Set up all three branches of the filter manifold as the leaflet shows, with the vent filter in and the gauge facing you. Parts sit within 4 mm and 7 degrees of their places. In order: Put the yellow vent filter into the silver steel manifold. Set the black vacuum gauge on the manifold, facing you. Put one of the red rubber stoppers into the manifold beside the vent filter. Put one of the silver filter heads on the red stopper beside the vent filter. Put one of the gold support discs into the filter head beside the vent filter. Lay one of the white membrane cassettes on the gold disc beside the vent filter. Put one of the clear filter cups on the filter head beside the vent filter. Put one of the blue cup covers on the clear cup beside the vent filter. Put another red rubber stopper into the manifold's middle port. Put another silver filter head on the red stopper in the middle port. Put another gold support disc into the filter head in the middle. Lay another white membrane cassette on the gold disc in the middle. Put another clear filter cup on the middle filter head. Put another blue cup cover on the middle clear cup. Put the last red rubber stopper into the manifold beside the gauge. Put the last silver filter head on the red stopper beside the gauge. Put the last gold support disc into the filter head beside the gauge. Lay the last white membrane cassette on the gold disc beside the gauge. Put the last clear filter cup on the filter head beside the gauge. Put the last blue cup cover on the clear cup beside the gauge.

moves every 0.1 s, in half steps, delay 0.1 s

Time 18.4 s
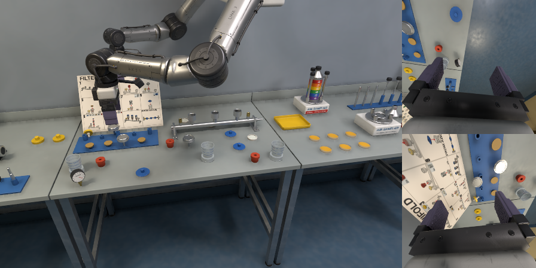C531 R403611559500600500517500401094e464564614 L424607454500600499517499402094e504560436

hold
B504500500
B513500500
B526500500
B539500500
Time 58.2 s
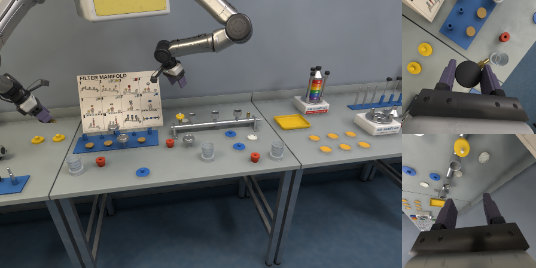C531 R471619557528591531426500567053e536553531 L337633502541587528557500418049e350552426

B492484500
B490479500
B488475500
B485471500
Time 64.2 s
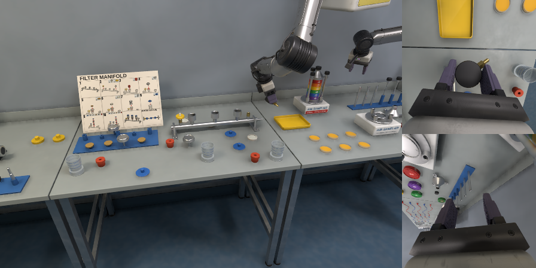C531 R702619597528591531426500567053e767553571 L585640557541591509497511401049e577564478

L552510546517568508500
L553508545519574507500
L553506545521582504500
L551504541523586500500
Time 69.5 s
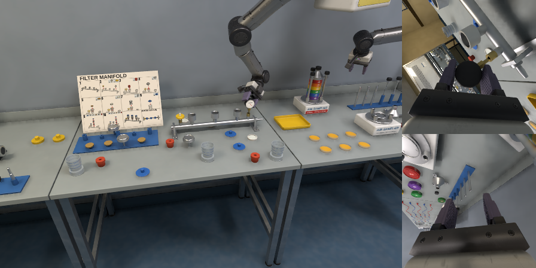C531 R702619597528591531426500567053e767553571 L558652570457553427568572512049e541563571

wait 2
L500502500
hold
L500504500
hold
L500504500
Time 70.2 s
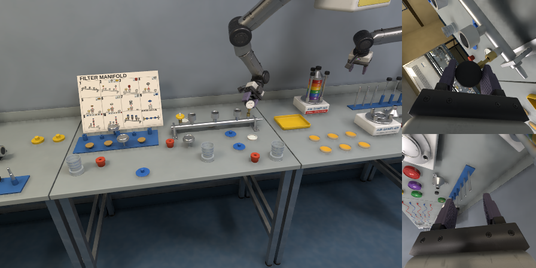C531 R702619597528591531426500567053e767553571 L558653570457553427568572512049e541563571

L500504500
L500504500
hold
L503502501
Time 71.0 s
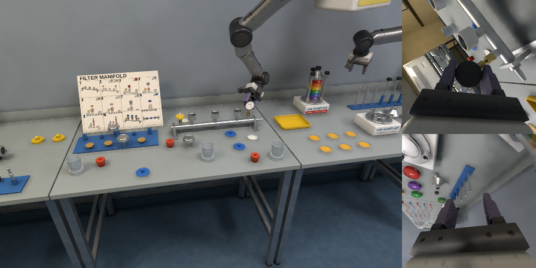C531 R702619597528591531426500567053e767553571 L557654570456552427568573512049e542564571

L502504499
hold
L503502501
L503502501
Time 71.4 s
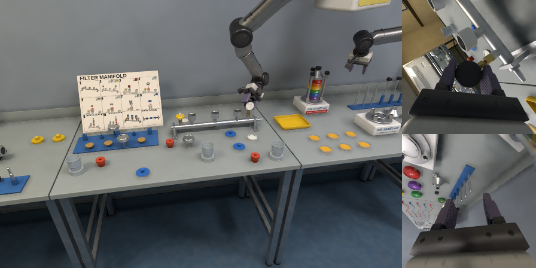C531 R702619597528591531426500567053e767553571 L557655570456553427568573512049e543564571

L503504501
hold
L502504499
hold
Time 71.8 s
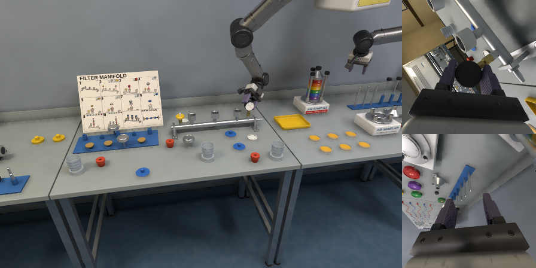C531 R702619597528591531426500567053e767553571 L557655570456552427567573512049e543565571

L503502501
L503504501
hold
hold
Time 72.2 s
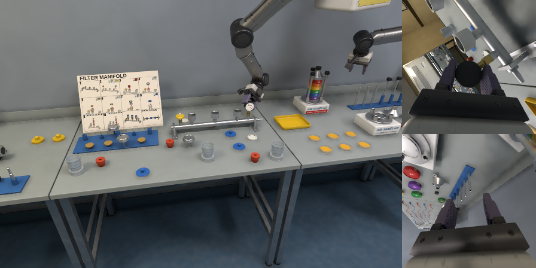C531 R702619597528591531426500567053e767553571 L557656570456552427568573512049e544565571

L502504499
hold
L502504499
hold
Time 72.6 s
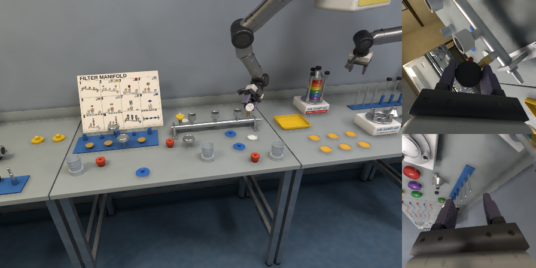C531 R702619597528591531426500567053e767553571 L557656570456552427567573512049e544565571

L501504502500500500500
L500506500
L500506500501500502500
L500508500
hold
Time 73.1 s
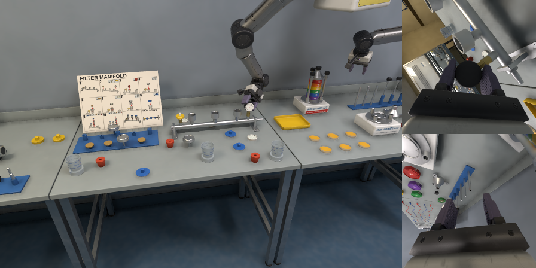C531 R702619597528591531426500567053e767553571 L557656570456552427567573512049e544565571

L502508499500500500500
L502506499
L502506499499500498500
L503500501500500500500
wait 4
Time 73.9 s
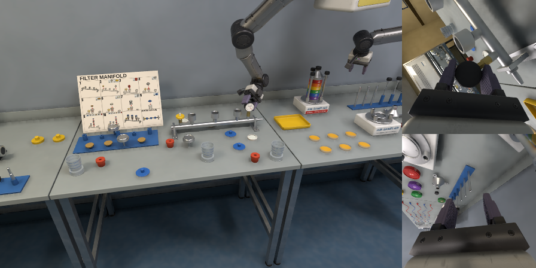C531 R702619597528591531426500567053e767553571 L557656570456551426567574512049e544566571

hold
hold
L501500502
hold
L501498502
L503498501
L501500502
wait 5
L503500501500500500515
L503500501500500500509
hold
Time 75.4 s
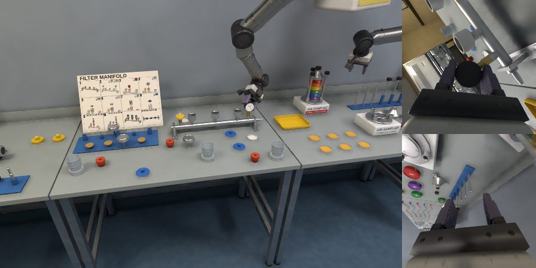C531 R702619597528591531426500567053e767553571 L557656570456551426567574512049e544566571

hold
hold
hold
L505496509
L510488517
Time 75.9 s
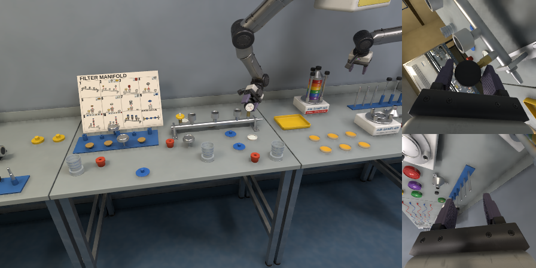C531 R702619597528591531426500567053e767553571 L558656570456551426567574512058e545566572

L515476528
L518464533
L517454532
L516448526
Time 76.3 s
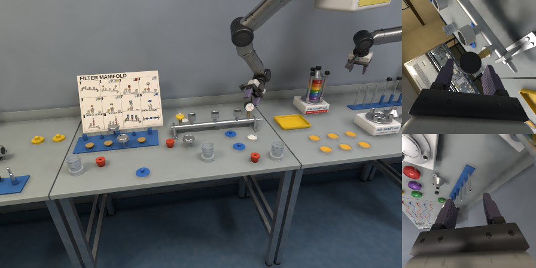C531 R702619597528591531426500567053e767553571 L561650577456552426567573512058e544564574

L512448519
L509450515
L506460510
L504474507
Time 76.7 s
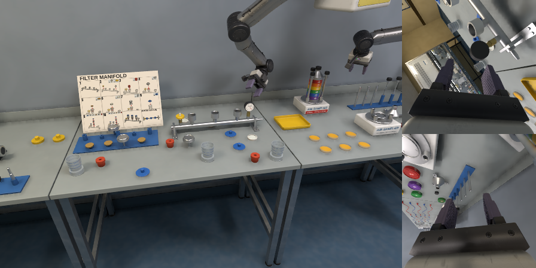C531 R702619597528591531426500567053e767553571 L564639581456552426567573512058e540559576

L504488502
hold
hold
hold
hold
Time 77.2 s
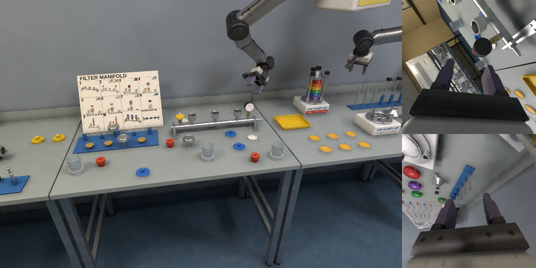C531 R702619597528591531426500567053e767553571 L564636581456551426567574512058e539557576

L502502499
L508504498503496501500
L517508494507492500500
L528512492509488499500
L538516489512484500500e507520477
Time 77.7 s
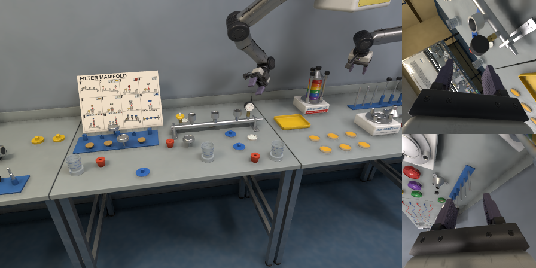C531 R702619597528591531426500567053e767553571 L567638580459554426566573517058e539558576

L547520485514478501500
L553522484517472501500e509528461
L559520485520468502500e511532453
L564520482521462504500e513534448
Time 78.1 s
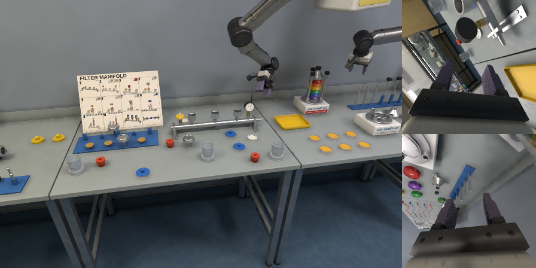C531 R702619597528591531426500567053e767553571 L578642578472562427561570537058e541563570

L566520481519456505500e517534443
L567518483519450507500e519534439
L567516483517444508500e520532434
L562514483515440509500e522532425
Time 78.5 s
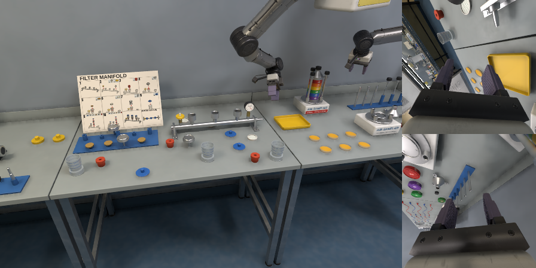C531 R702619597528591531426500567053e767553571 L592646574494572431539565565058e545571557

L556510484513434513500e525528419
L547508485510428517500e525522414
L538506486509424518500e526516412
L527506483504422518500e526512409
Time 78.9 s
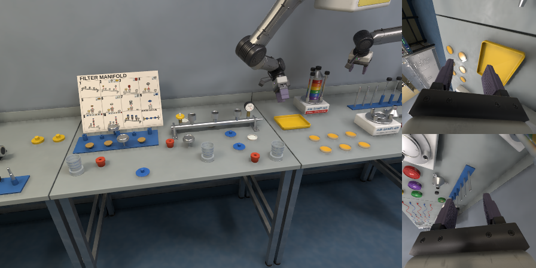C531 R702619597528591531426500567053e767553571 L604648570520579442493560579058e550577540

L515504482499420522500e528506408
L502502480496418524500e530498407
L490502476494416525500e527490406
L478502471492416526500e525484407
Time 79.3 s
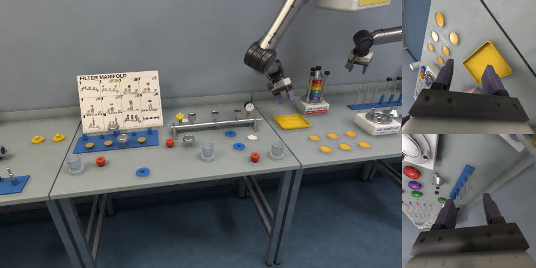C531 R702619597528591531426500567053e767553571 L606649566537583459439555557058e556578520

L467500469490418525500e524478410
L456498466488420526500e522472414
L446494462487420529500e520466417
L441490457489424528500e517460421
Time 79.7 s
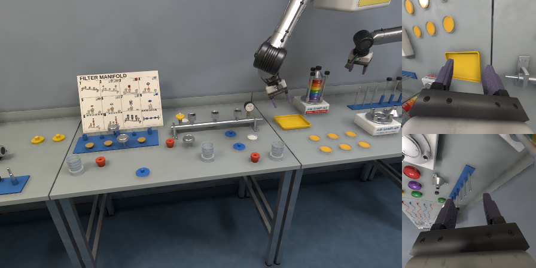C531 R702619597528591531426500567053e767553571 L598648559540589477409542504058e561574501

L437488454489428528500
L434486454491432527500e513456433
L433482456492436526500
L433478456494440525500
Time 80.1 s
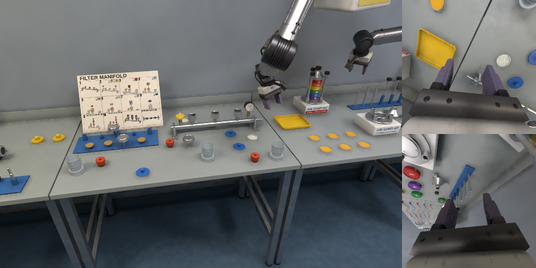C531 R702619597528591531426500567053e767553571 L584645549530595489415521452058e564564484

L434476461496446524500
L439476465496452521500
L442474467498458520500
L449474470500462519500
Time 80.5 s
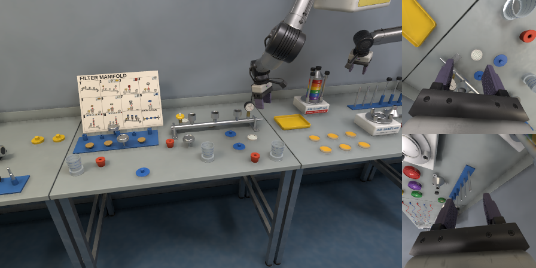C531 R702619597528591531426500567053e767553571 L570640541516599495438506422058e565554474

L454474474502466518500
L460476480501472516500e499468479
L465478484501476513500
L469482488501482509500e495476489
